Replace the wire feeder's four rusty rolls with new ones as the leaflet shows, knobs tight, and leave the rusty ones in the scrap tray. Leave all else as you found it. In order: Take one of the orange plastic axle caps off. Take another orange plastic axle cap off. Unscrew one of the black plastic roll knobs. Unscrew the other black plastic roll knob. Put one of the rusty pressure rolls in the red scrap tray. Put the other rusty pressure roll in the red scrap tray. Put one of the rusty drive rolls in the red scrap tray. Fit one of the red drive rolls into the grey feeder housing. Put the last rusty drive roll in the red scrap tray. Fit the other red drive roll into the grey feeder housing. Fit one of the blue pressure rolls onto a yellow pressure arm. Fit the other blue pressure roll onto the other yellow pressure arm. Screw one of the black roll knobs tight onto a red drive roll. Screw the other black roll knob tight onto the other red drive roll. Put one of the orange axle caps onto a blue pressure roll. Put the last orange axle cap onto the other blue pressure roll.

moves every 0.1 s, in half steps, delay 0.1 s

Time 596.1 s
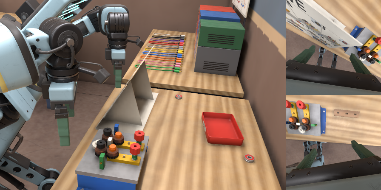C526 R458587389501600500515500401110e397555347 L479603495500600499515499401110e453560567

hold
R500496500 L500496500e504504499
R500486500e502490498 L500484500e510510499
R498472500e502478498 L500470500e512506496
R498458500e500466498 L500458500500500498500e509496495
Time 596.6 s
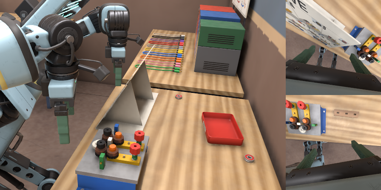C526 R458585389501600500515500401110e398554347 L479600495500600499515499401110e454561567

R498448500500500498500e498458500 L500448500e507486493
R500450500e498456500 L498450500e505480491
R500454500e498456500 L498454500e501476492
R500458500e498458500 L500456500e499472494
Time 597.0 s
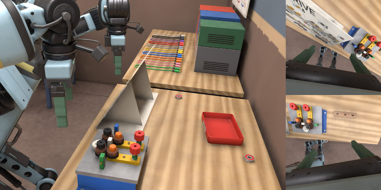C526 R458574389502600500515500401110e397545347 L479589495501600499515499401110e456558566

R500462500e498460498 L500462500e499472494
R500460498e496458499 L500460500e497470494
R500458500e496456499 L500458500e497468494
R500458500e496454501 L500458500e495466495
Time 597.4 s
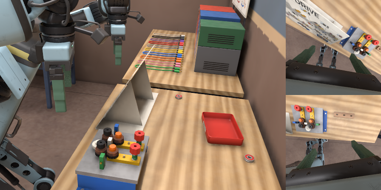C526 R458565389502600500515500401110e397536347 L479580495501600499515499401110e456552565

R500460500e496456499 L500462500e495468495
R500462500e498456498 L500462500e495470495
R502464500e498456498 L502464500e495472493
R502474500e499458496 L502474500e493476495
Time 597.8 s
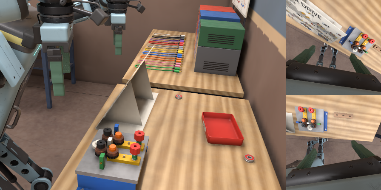C526 R458556389502600500515500401110e397526347 L479571495501600499515499401110e454545563

R502488502500500502500e503472495 L502492500e497490496
R502500502 L502502500500500502500e500506500
Le502508500
hold
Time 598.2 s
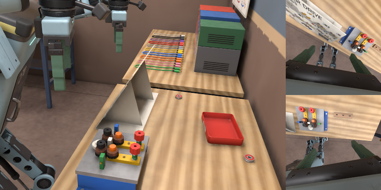C526 R459555389500600500515500401110e397519346 L480570495500600499515500401110e454543563

hold
hold
B499502499
B496509498
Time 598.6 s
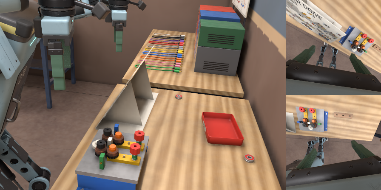C526 R458554389501600500515500401110e397520346 L479570495500600499515499401110e454543563

B491517496
B487524495
B485527494
B486527494
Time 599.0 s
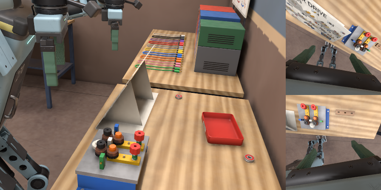C526 R452554395501600500514500401110e391520352 L474570501500600500514500401110e450542568

R502500498 B489522494
B493514496
hold
hold
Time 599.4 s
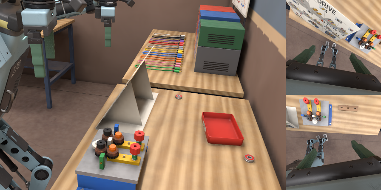C526 R445554402501600500513500401110e383520360 L469569508500600499512499401110e446542575

hold
hold
hold
hold
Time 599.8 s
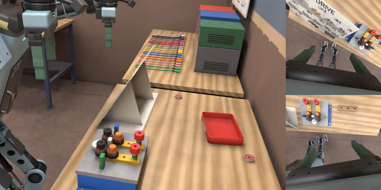C526 R446554401501600500513500401110e383520360 L470570507500600500512500401110e446542575

hold
hold
hold
R500502498500502500500
R503508491502504500500
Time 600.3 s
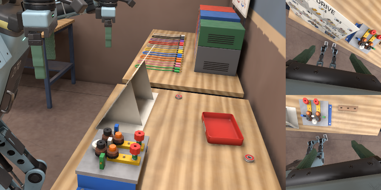C526 R446554401501600500513500401110e383520360 L470569507500600500512500401110e446542575

R507516484504508499500
R510524476506512499500
R511532472508514499500e504548475
R515540471508516501500e509560472
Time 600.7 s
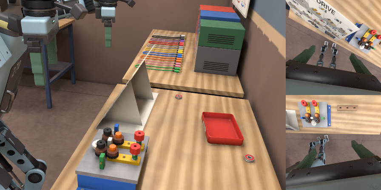C526 R447557398501600503507503400110e383524358 L469569507500600499512499401110e446542575

R519550472511518502500e516566475
R524562475511520502500e520574476
R528570485509518505500e531580478
R532576494507516505500e538584483
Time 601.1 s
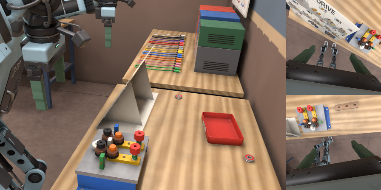C526 R451568392501599511493511401110e386539352 L469569507500600499512499401110e446542575

R538580507507514505500e545584490
R542580521505512505500e559580498
R544578533503508508500e566582505
R547574547501506506500e570574514
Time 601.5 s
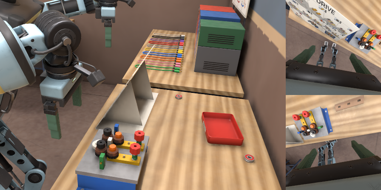C526 R459585393499599517482516403110e396557350 L469569507500600500512500401110e446542575

R547566557497504505500e575562523
R546558565492500501500e579552531
R543552570492498499500e578544537
R539540570489496498500e572532538
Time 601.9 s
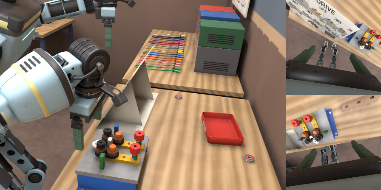C526 R469600405495599515478514403110e413571355 L469570507500600500512500401110e446543575

R534532567489496498500e568522541
R532526563489496496500e560514538
R526518556489496494500e551508536
R521512547491496494500e542504533
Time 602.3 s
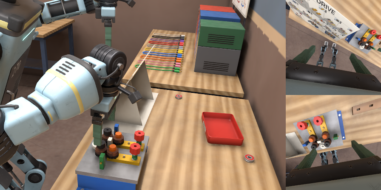C526 R477608419496600507481506402110e428577364 L469569507500600500512500401110e446542575

R515508538493496495500e533502527
R511506527495496497500e524500520
R507504515495498497500e514500512
R503500506
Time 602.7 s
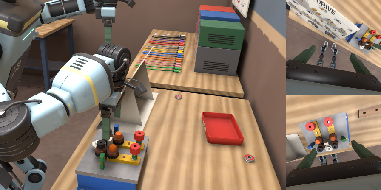C526 R481610428499600501484501401110e436577370 L469570507500600500512500401110e446542575

R498500502500500500500
hold
hold
R500502500500500500460
R500500500500500500460
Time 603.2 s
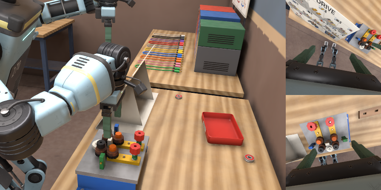C526 R481610429500600500484500401110e437577371 L469569507500600500512500401110e446542575

R500500500500500500460
R500500500500500500460
R500500500500500500460
R500500500500500500463
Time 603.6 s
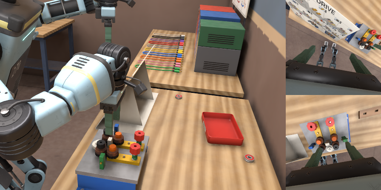C526 R481610429500600500484500401067e437577371 L469569507500600500512500401110e446542575

hold
hold
R500502498
R501516496502500500500
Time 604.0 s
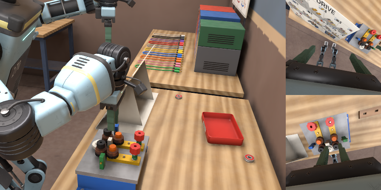C526 R481610429500600500484500401030e437577371 L469569507500600500512500401110e446542575

R501536494
R501546494502502500500
R500548498
R500548500
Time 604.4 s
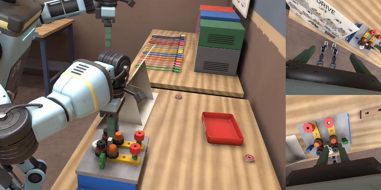C526 R481617428500600501483501401030e434580369 L469569507500600500512500401110e446542575

R500548500
R500542500
R500532500
R500524502
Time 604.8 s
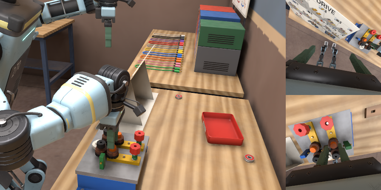C526 R481627428500600501483501401030e433583369 L469569507500600500512500401110e446542575

R500516502
R500510500
hold
R500500500
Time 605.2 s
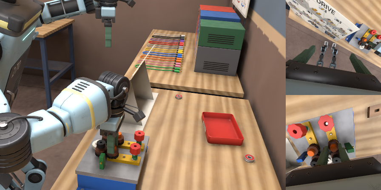C526 R481631428500600501483501401030e432585369 L469569507500600500512500401110e446542575

hold
R500500500500500500470
hold
hold
hold
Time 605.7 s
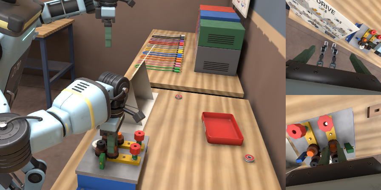C526 R481631428500600501483501401021e432585369 L469569507500600500512500401110e446542575

hold
R500494500
R500486500
R500474500
R500468500
R504466489
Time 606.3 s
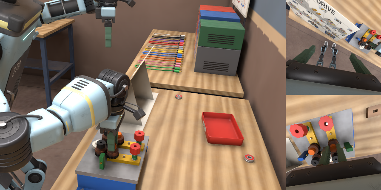C526 R481628428500600501483501401021e432584369 L469569507500600500512500401110e446542575

R510464476
R520476454
R531496434
R526530442e481492483
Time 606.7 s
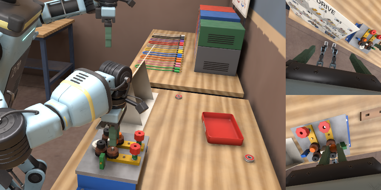C526 R484621422500600501483501401021e432581367 L469569507500600500512500401110e446542575

R514562467
R504568489
R500556498
R500540500
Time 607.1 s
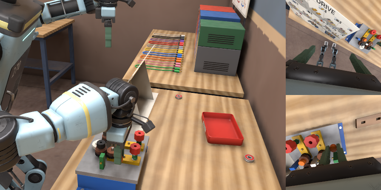C526 R488631414500600501483501401021e428582365 L469569507500600500512500401110e446543575

R500532500
R500524500
R500516500
hold
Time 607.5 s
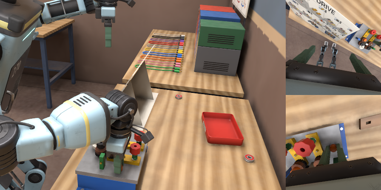C526 R488639414500600501483501401021e428584365 L469569507500600500512500401110e446542575

hold
hold
R498502500500498500510 L498510521e492496526
R498500500500498500509 L492520544e483488552
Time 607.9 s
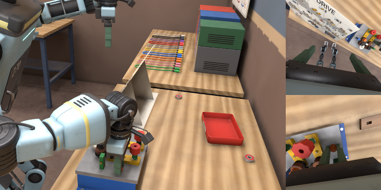C526 R488639414501600501483501401021e428584365 L469570507500600500512500401110e446542575

R500490502 L488528569e469482579
R500476502 L483536588e458480593
R500460500 L483540597e454496596
R500448500 L483540597e457520589
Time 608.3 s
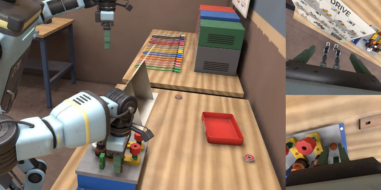C526 R487636414500600501484501401030e428583365 L467577523501600500512500401110e439539591

R501432506 L482542595e456532583
R500424520 L483542597e449532580
R496442558500502500500 L483538597
R490476593 L483542597
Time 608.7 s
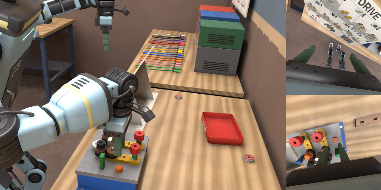C526 R487622417501600501484501401030e430579366 L463585544500600499512499401110e429545610

R489492612 L485542596
R491498607 L485542596
R492510583 L484540594e428524553
R494522556 L484540592e425518548
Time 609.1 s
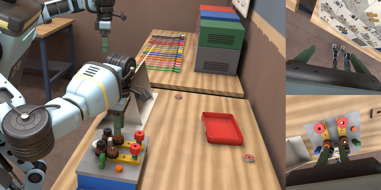C526 R485620440500600501483501401030e441583377 L459595566500600499512499401110e415553625

R497526527 L482540593
R499526508 L482540595
R500528500 L484540592
R500528500 L485538588
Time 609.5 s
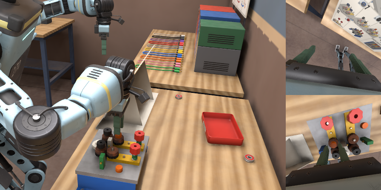C526 R485626445500600501483501401030e444587382 L455604586500600499512499401110e398558634

R500524500 L488530571
R500516500 L492520548
L496510523
R500502498
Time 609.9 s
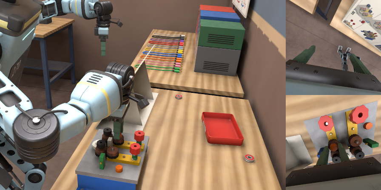C526 R484630446500600501483501401030e443589382 L453610600500600500512500401110e386561638

L500500502
R500500500 L500500500
Re502494498
R500502500
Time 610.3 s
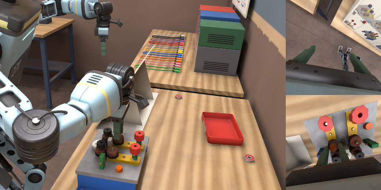C526 R484630445500600501483501401030e443589382 L453610600500600500512500401110e385561638

R500504500
R500504500
hold
hold
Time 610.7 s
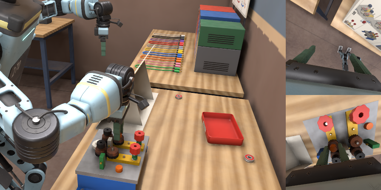C526 R485631445500600501483501401030e443588381 L453610600500600500512500401110e386561638

R500500500500500500470
hold
hold
hold
hold
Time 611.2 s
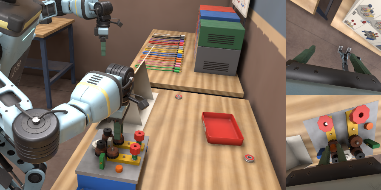C526 R485631445500600501483501401021e443588381 L453610600500600500512500401110e386561638

R500494500
R500486500
R500472500
R502466500
R510464508
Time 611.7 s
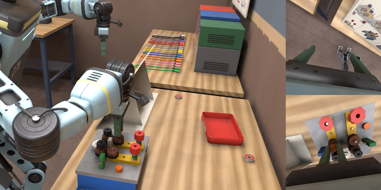C526 R485627445500600501483501401021e444587381 L453610600500600500512500401110e386561638

R520464523e526472522
R538480542e538470540
R550500554e540486556
R540536542
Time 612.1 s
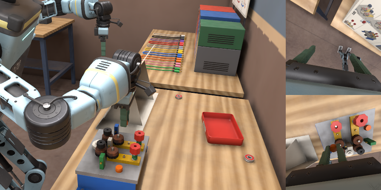C526 R491621452500600501483501401021e449582386 L452610600500600500512500401110e386561638

R520564523
R505566507500498498500
R500554500
R500540500
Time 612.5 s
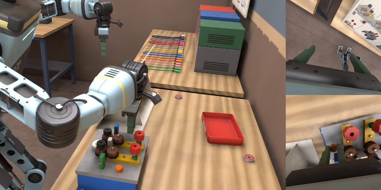C526 R495633456500600501484501401021e452586393 L453610600500600500512500401110e386561638

R500530500
R500520500
R500514500
hold
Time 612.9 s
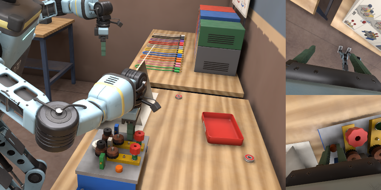C526 R495639456500600501484501401021e451589393 L453610600500600500512500401110e386561638

hold
hold
R500500498500500500513
hold
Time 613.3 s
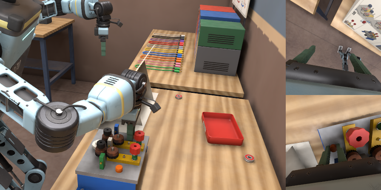C526 R495639457500600501484501401021e451590393 L453610600500600500512500401110e386561638

hold
hold
R500494500
R500484500
R500468500
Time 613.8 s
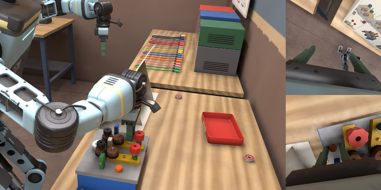C526 R495639456500600501484501401034e451590393 L453610600500600500512500401110e386561638

R500454500
R500442500500506500500
R498436498500516500500e510470498
R480442491500522500500e501472484
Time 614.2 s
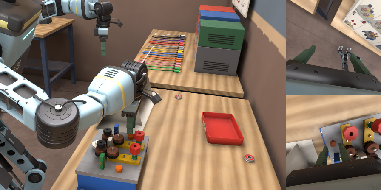C526 R495630456500600501482501402034e452586393 L453610600500600500512500401110e386561638

R451460476500522502500
R433480465500522502500
R426492462500522500500
R436506469500524500500
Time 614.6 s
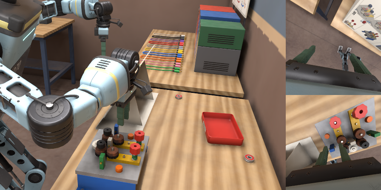C526 R486620452500600501466501406034e449583386 L453610600500600500512500401110e386561638

R456520479500524502500
R476526490500518502500
R491526495
R498522498
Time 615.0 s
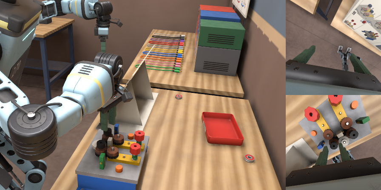C526 R475624447500600501451501413034e443584379 L453610600500600500512500401110e386561638

R500518500
R500512500
hold
hold
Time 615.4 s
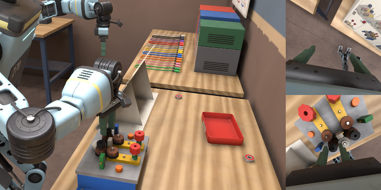C526 R475628447500600501451501413034e442586378 L453610600500600500512500401110e386561638

hold
R500500500500500500466
hold
hold
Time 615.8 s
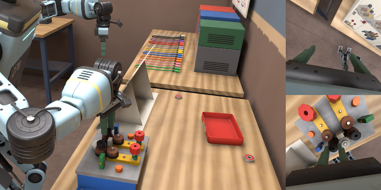C526 R475628447500600501451501413027e442586378 L453610600500600500512500401110e386561638

hold
R500500498500476500500
R500500500498436500500
R500500500498406500500
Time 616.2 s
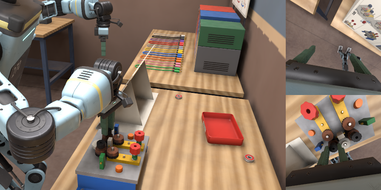C526 R475628447500600501462501407026e442586378 L453610600500600500512500401110e386561638

R500500500500396500500e502486498
R500500500500396500500
R500500500498396500500
R500500500498398500500
